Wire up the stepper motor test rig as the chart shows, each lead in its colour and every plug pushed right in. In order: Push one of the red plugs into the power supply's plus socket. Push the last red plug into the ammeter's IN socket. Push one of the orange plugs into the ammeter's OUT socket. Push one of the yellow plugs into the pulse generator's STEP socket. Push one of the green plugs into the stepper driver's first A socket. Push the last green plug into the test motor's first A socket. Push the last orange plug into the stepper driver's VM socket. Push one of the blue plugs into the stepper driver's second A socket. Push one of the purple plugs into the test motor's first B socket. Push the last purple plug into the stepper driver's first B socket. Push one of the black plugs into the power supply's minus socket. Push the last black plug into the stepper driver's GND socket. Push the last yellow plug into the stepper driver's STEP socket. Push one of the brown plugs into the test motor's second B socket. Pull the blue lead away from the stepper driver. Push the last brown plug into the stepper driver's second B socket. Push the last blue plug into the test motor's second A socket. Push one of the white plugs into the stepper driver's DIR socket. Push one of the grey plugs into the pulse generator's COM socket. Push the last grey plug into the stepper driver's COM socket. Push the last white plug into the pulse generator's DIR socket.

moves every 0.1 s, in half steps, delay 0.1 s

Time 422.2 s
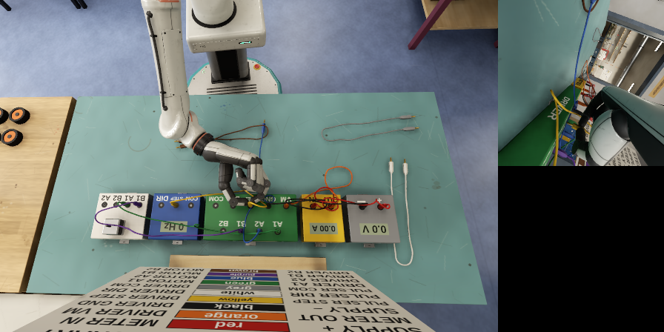C571 R495672278523527406597501524000t524554654i526578657m509564588r485561579l469559572e454575402

R507498497
R507498497
R505498497
Rm500500501
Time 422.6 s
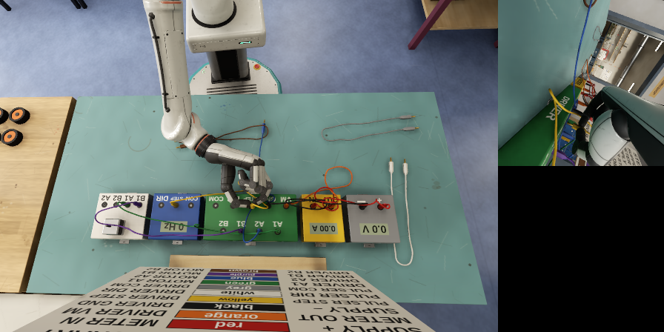C571 R497672277523527406597501524000t524554654i526578657m509564588r485561579l469559572e455575401

R497496504
R495494507
R493494507
R492496509
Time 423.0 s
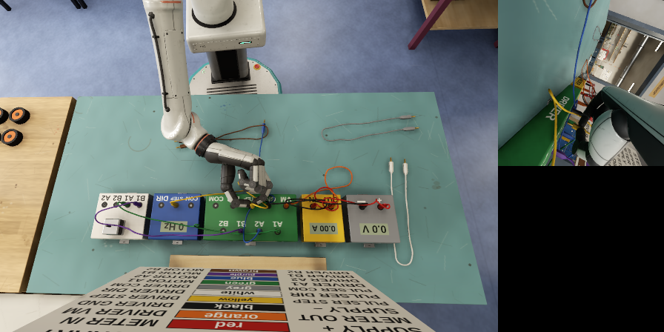C571 R496672278522527406597501524000t524554654i526578657m509564589r485561579l469559572e455575402

R492498509
R495498507
hold
hold
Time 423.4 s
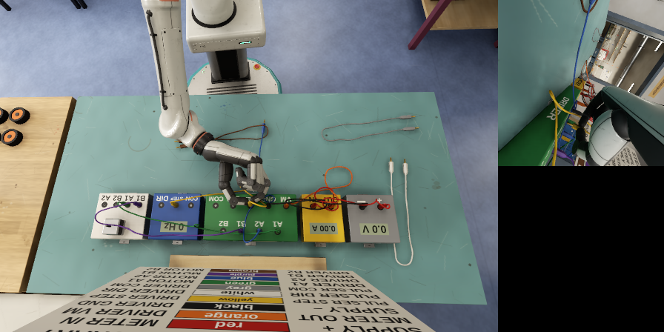C571 R495672279523527406597501524000t524554654i526578657m509564589r485561579l469559572e454574402

R500498502
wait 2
R500500502500500498500
R500502500
hold
R500500500
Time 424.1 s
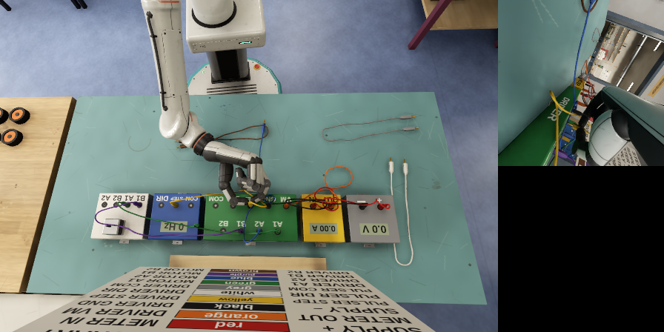C571 R495672279523527406597500524000t524554654i526578657m509564589r485561579l469559572e454575402

R500500498
R503500494
R504500490
R506500487
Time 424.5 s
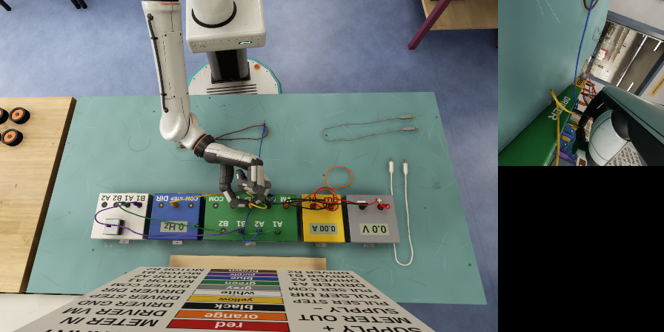C571 R495673277523527407597500524000t524554654i526578657m509564589r485561579l469559572e454576401

R507498485
R506498487
R504498490
R501498494
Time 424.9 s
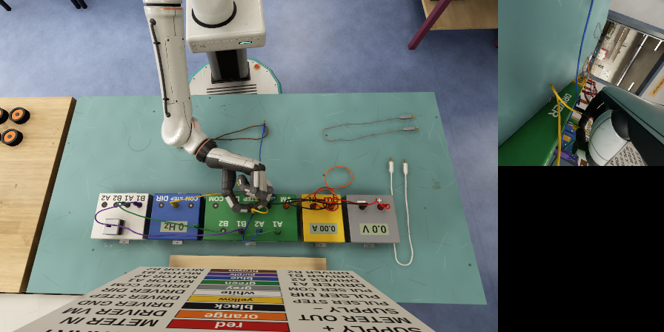C571 R497673274523527407597500524000t524553654i526578657m509564589r485561579l469559572e455578399

Rt501506498i501495498
Rt501507497i501494497
Rt501508496i501493496
Rt502510496i502491496
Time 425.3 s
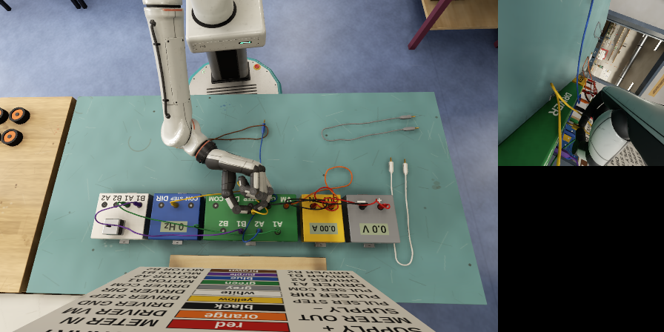C571 R497673274523527407597500524000t524554655i526578657m509564589r485561579l469559572e455578399

Rt502511495i502490495
R499496504t502512494i502489494
R497496508
R494494513t501511495i502491495
R493494519t501507497i501494497m500500499
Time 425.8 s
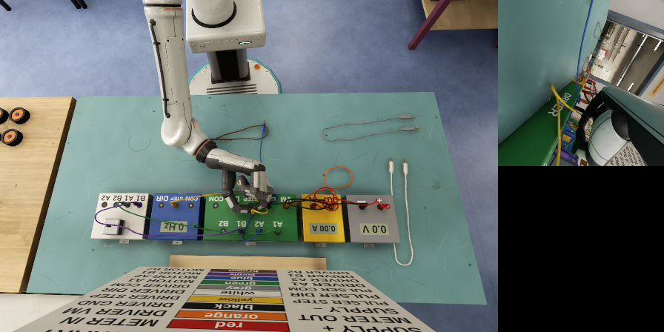C571 R496672274523527407597500524000t524554655i526577657m509564589r485561579l469559572e455577400

R492494521t501506497i501495497
R493496517
R494498513
R496498510m500500501
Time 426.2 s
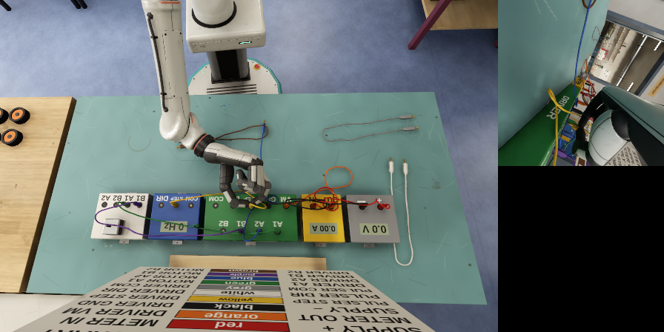C571 R495672278523527406597500524000t524554655i526578657m509564588r485561579l469559572e454575402

hold
hold
hold
R500500502
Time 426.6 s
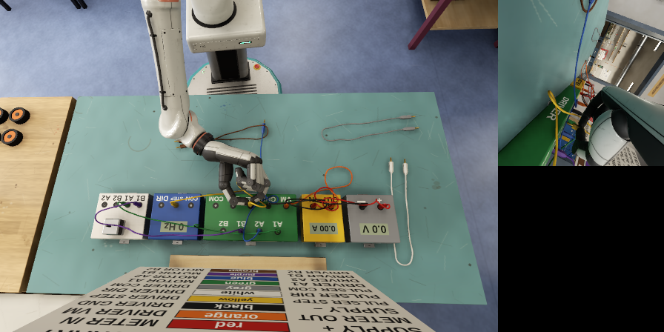C571 R495672279523527406597500524000t524554655i526578657m509564589r485561579l469559572e454575402

R500502502500500498500
R500502502
R500502502
R500502502
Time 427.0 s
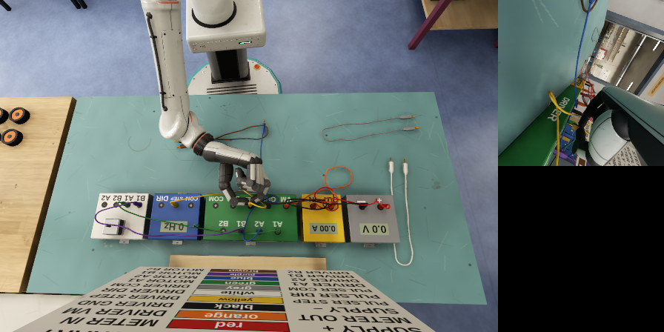C571 R495672279523527407597499524000t524554655i526578657m509564589r485561579l469559572e454575402

R500504502
R500504502
R499504504
R499504504
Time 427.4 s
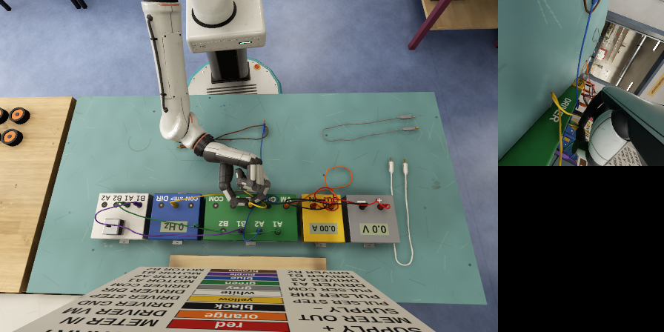C571 R495673279523527407597499524000t524554655i526578657m509564589r485561579l469559572e454576401

R500506502
Ri501494497
Rt501507497i501493497
Rt502508496i502492496
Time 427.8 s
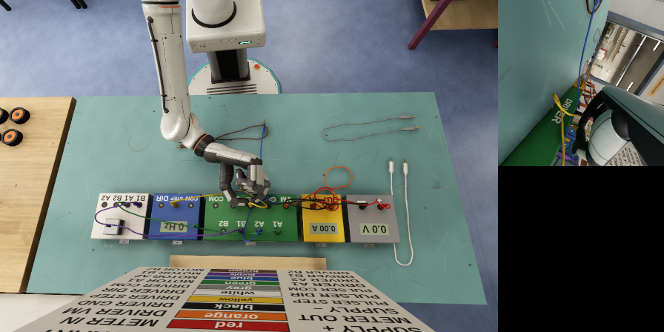C571 R495674279523527407597499524000t524554655i526578657m509564589r485561579l469559572e454576401

Rt502510496i502491496
Rt502513494i502488493r500500501
R498500502t503519490i503482489m500500501l501500501
R496500501
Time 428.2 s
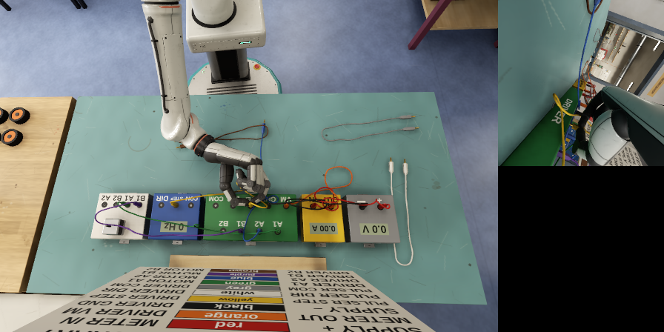C571 R495675279523527407597499524000t524554655i526578657m509564589r486561580l469559572e454576400

R496504501t504520489i504481488m499500500r500500499
R498506502t503521488i503479486m500500499l500500499
R497508504
R497510504t504520488
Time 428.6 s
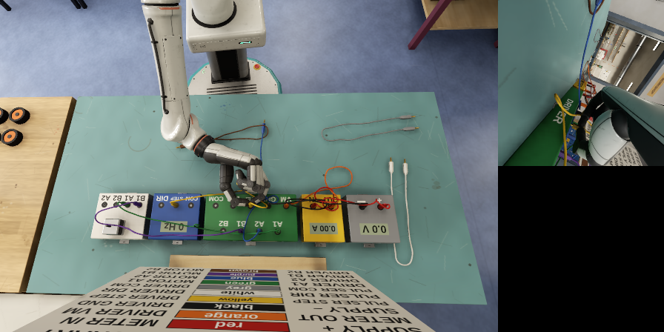C571 R495675279523527406597499524000t524555655i527578657m509564589r486561580l469559572e454577400

R495512503
R495514503
R495516503
R497518504
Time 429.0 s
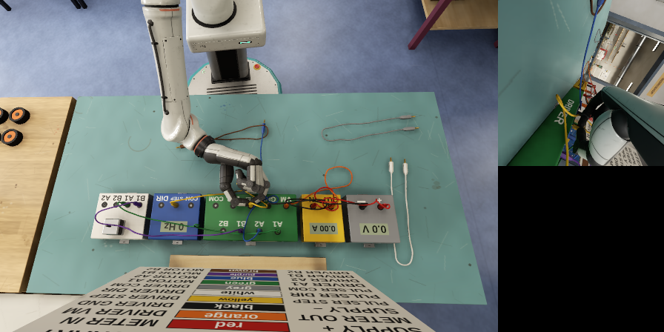C571 R495676279523527406597499524000t523555655i527578657m509564589r486561579l468559572e454578399

hold
R497512504t505521488
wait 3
R497508504t504517490i502482489
R498506502t504513493i502486492
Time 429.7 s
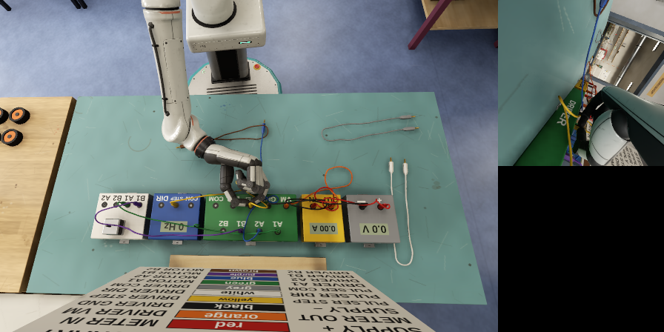C571 R495677279523527406597499524000t523555655i527578657m509564589r486561579l468559572e453578399

R498504502t502510495i500489494
R497502504t503508496i499490495
R498496502t503507497i500492496
R498494500t503506497i501493496
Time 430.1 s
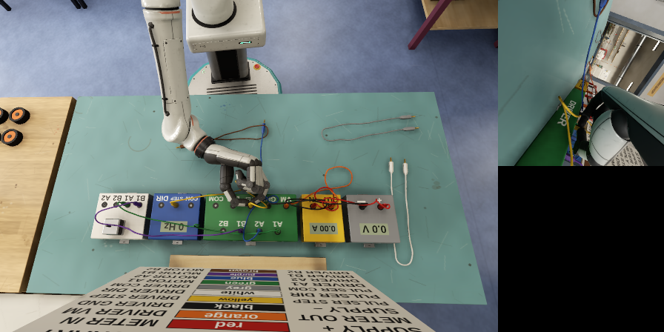C571 R494677279523527407597499524000t522555655i526578658m509564589r486561579l468559572e453578399

R500492500t502505498i500494497
R500490502t502503499i501496498m500500502r500500501l501500501
Ri501496498m500499504r500499503l501499503
Rm500499504r500499504
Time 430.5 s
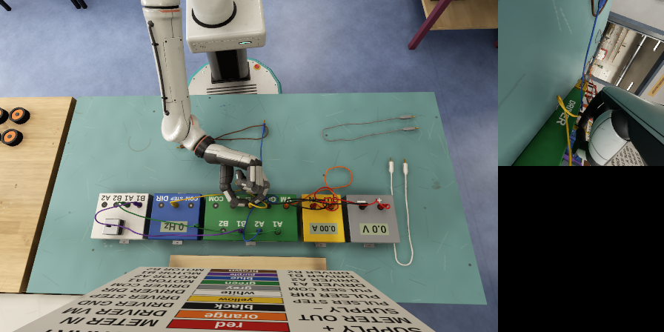C571 R494676279523527407597499524000t525554655i526578658m509564590r486561580l469559572e454577400

Rt500504498l501499503
hold
Rt500505498
Rt499503498i500498498m500500503r500499502l501499502
R500498502t499499499i499502499m499499507r500500504l501497504
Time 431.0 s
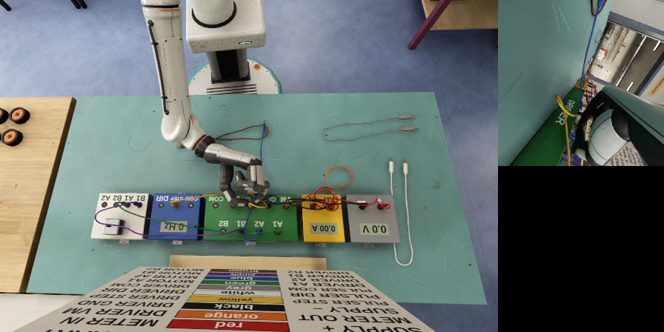C571 R495676279523527407597499524000t525554655i526578658m509563593r486560584l469558576e454577400

Rt499496499i499505499r500498508l501497505
Rm500500503l501498504
R500500502t500497500m500500503r500498505
Rm500500503l500500502
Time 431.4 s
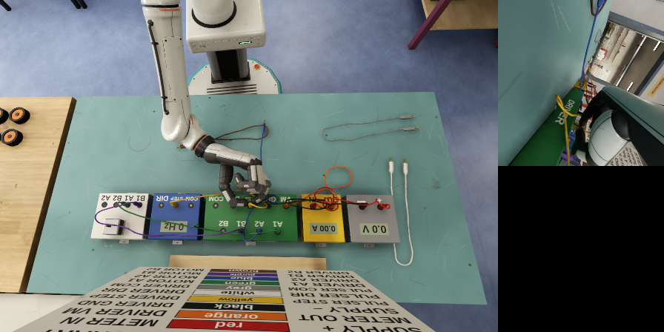C571 R495676279523527407597499524000t524550654i525583657m509562600r486558592l470554582e454577400

R498496500m500500503r500500502
R498492500m500500503l500501502
R498488502m500500503
R498486502
